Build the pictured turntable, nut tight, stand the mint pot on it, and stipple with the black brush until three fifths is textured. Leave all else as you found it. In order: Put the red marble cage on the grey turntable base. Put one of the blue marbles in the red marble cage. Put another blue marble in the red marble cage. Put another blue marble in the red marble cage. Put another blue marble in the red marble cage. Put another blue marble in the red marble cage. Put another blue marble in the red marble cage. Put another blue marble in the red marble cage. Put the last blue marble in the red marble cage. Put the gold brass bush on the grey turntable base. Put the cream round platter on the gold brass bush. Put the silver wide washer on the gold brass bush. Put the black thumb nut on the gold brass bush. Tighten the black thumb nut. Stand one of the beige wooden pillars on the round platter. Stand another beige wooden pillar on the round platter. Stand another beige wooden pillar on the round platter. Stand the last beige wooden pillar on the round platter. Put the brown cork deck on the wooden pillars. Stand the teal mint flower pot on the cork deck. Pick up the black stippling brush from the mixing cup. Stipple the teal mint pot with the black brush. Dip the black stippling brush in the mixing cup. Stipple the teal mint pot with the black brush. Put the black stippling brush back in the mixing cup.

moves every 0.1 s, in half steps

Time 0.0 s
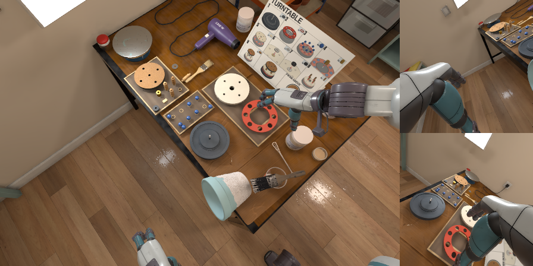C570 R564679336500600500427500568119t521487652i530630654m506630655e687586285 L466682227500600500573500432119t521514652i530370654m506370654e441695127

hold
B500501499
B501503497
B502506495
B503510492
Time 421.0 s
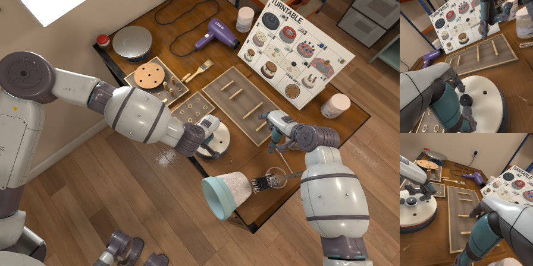C570 R559704328483599496479500598085t521486652i521630653m509554593e571642193 L504718330501600498454499411023t524472633i525411635m509446592e390619335

L498502496502388504500e613512467
L498500496502392506500
L498500496502400506500e593524470
Re500500500 L500500496502412506500
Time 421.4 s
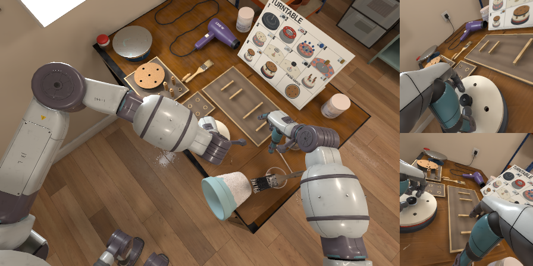C570 R560704328483598496479500598085t521486652i521630653m509554593e571643193 L504718330502600499536499407023t524472633i525411635m509446592e409623329

L500500496502432504500e557522479
L496508494500454504500
L502494500500476502500
hold
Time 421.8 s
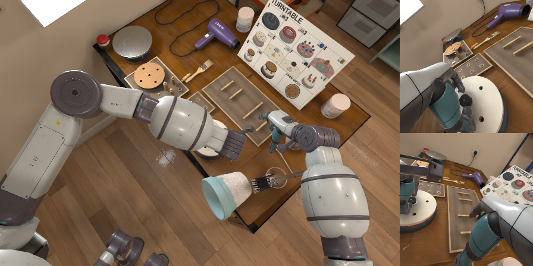C570 R560704328483598496479500598085t521486652i521630653m509554593e571643193 L504718329501600500566500425023t524472633i525411635m509446592e416626327

hold
hold
Li500501500
Lt500496500i500504500
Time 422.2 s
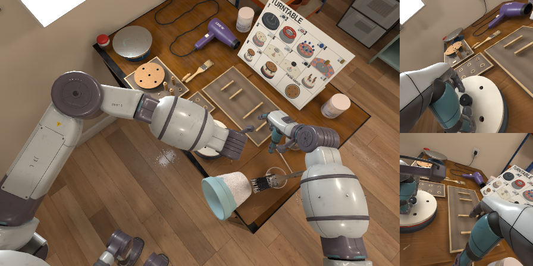C570 R560704328483598496479500598085t521486652i521630653m509554593e571643193 L504718329500600500567500426023t524472633i525411635m509446592e417626326

Li500505500
Lt500496500
Lt500497500i501504500
Li501504501
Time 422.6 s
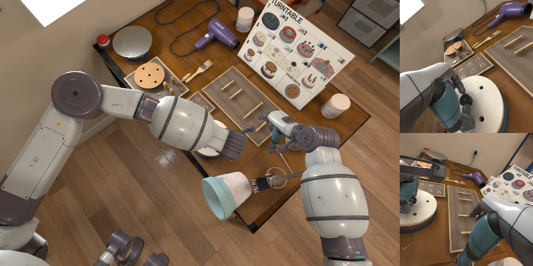C570 R559704328483599496479500598085t521486652i521630653m509554593e571643193 L504718329500600500567500426017t524468633i526416635m509446592e417626326

Lt500503500i501504501
Li500505500
Li500505500
Lt500500499i500501500
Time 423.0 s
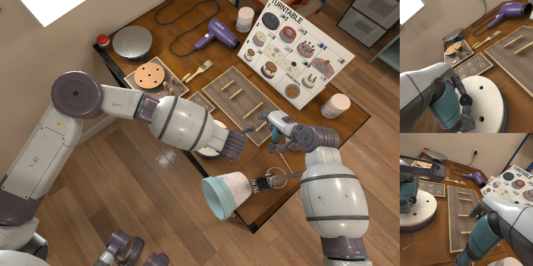C570 R559704328483598496479500598085t521486652i521630653m509554593e571643193 L504718329500600500567500426016t524471633i526421636m509446592e417626326

Lt500493498i501505497m500500499
Lt501485495i502512493m500500496
Lt502479493i504518490
Lm500500496
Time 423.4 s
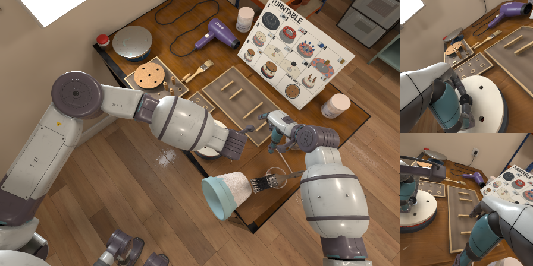C570 R560704328483598496479500598085t521486652i521630653m509554593e571643193 L504718329500600500567500426011t525466632i527422635m509446589e417626326

L500500500t502481493i504520490m500500496
L500500502500508500500m500500496
L502500504500516500500m500500496
L500500504500526502500m500500496
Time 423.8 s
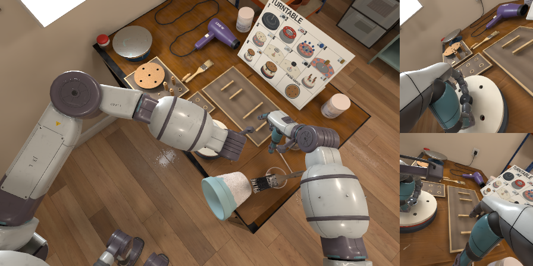C570 R560704328483598496479500598085t521486652i521630653m509554593e571643192 L504718329500600500563500422010t525465633i533423635m509446585e416626327

L498500502500534500500
L498500502500544500500t502482492m500500496e472480509
L498500504500550500500
L498500502502552500500
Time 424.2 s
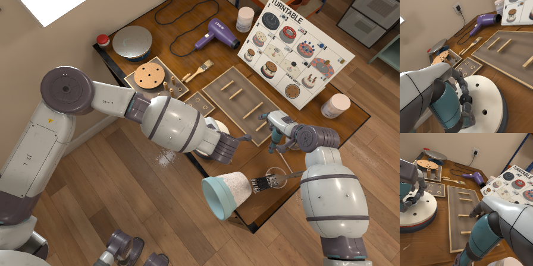C570 R559704328483598496479500598085t521486652i521630653m509554593e571643193 L504718329500600499540499408010t527465633i533423635m509446580e411623328

L498500502502552500500m500498498e458480513
L498500502500550498500
L498500502500546498500
L496500502502538498500
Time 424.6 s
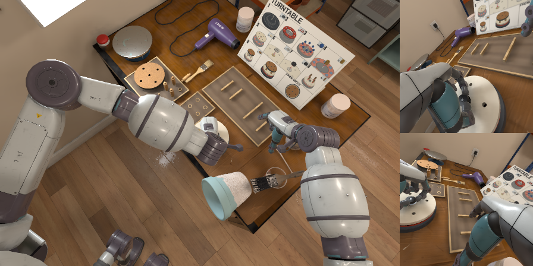C570 R560704328483598496479500598085t521486652i521630653m509554593e571643193 L504718329500600499508499400009t526464632i533425635m509444578e403621331

L496500502502528500500e474490507
L496500502500516500500
hold
L496500502t501483493
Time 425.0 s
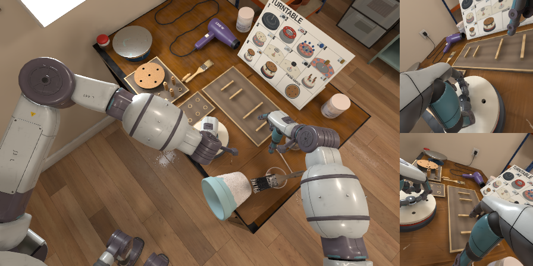C570 R560704328483598496479500598085t521486652i521630653m509554593e571643193 L505718329499600499495499400008t527463632i533426635m509444578e401620332

L496498504502502498500t504481492i498519490
hold
hold
Lt499485494i501512494
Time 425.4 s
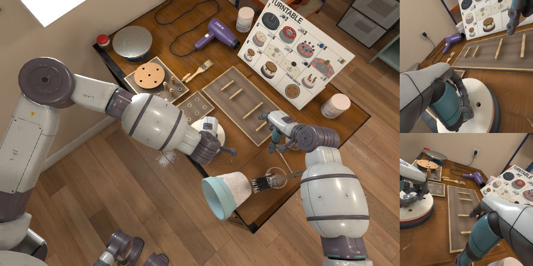C570 R560704328483598496479500598085t521486652i521630653m509554593e571643193 L504719330499600500494500400000t528453629i530438630m509444578e400620332

hold
Lt499486494i501512495
Lt499491496i501507497m500501502
Lt498504501i498491502m500501506
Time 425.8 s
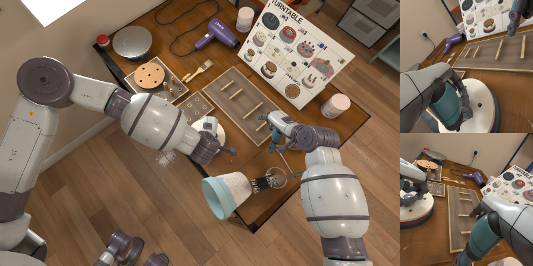C570 R560704328483598496479500598085t521486652i521630653m509554593e571643193 L504718330500600500494500400000t527452631i529438632m509444578e400619332

Lt498517504i497478504m500503510
Lt497524504i496474504m500500509
Lt497524503i496477502m500499508
Lt499513501i498487501m500499506
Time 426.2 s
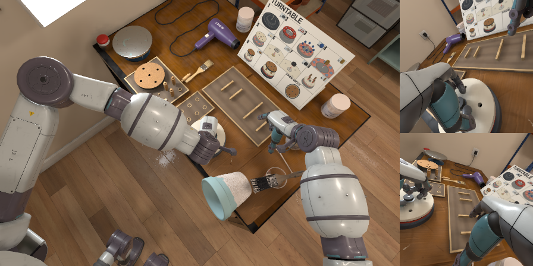C570 R559704328483598496479500598085t521486652i521630653m509554593e571643193 L504718330500600500494500400024t524474635i525413636m509445589e400619332

Lt500504500
hold
L500496500t500500502i499498502
L500492500t500500501i499500500
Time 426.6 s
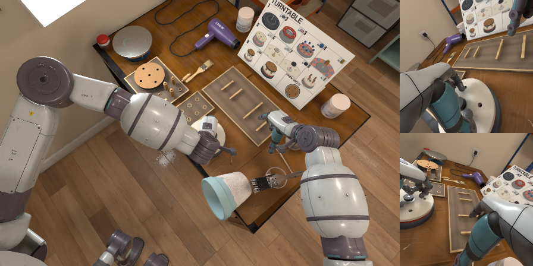C570 R559704328483598496479500598085t521486652i521630653m509554593e571643193 L504718330500600500494500400032t524478636i524406638m509445593e400619332

L500484500t498503506i498497506
L500476500t498502504i499498504
L500470500t498503505i499497505
L500468500t498504507i499497506e492478496
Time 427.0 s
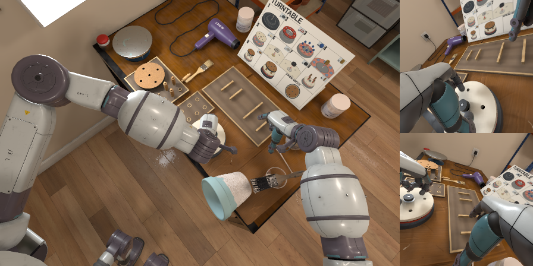C570 R559704328483598496479500598085t521486652i521630653m509554593e571643193 L504713330500600500494500400035t522480640i523403642m509445593e399617332

L500468500t499503504i499498504
L502470500t499504507i499497507
L502478498t501501502i500499502
L502486500t501502505i500496507
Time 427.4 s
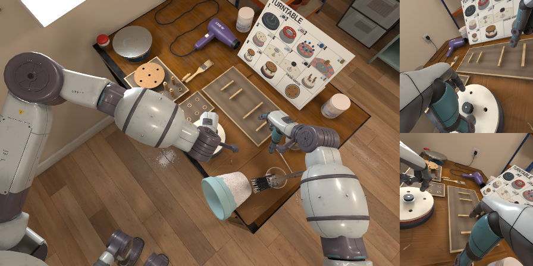C570 R559704328483599496479500598085t521486652i521630653m509554593e571643193 L504707330500600500494500400042t522485648i522399649m509445593e398614331

L500492500t499503505i500495505
Lt499504505
Li500499501
Lt503502501
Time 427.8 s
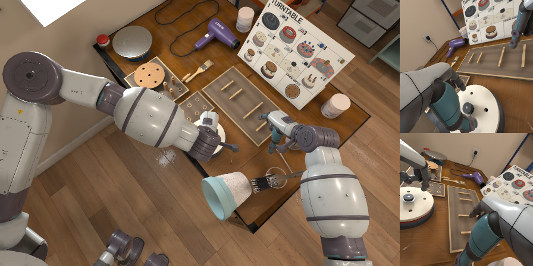C570 R559704328483598496479500598085t521486652i521630653m509554593e571643193 L504707330500600500494500400048t521489653i521394654m509445593e397614331

hold
Lt501501500
Lt499503500i501496501m499500506
Lt499511501i505490502m498497527
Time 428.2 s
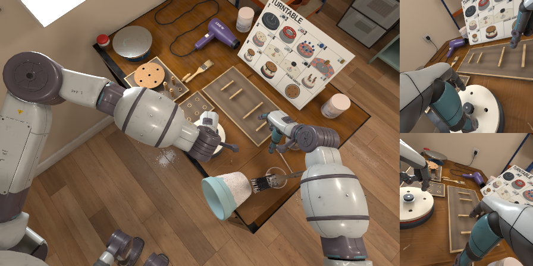C570 R559704328483598496479500598085t521486652i521630653m509554593e571643193 L504707330500600500494500400050t523490653i522394655m509445594e397614331

Lt499519500i507482501m498470552
Lt499520498i508484499m501431553
Lt500514498i506489498m502429534
Lt500507498i505494498m502458509
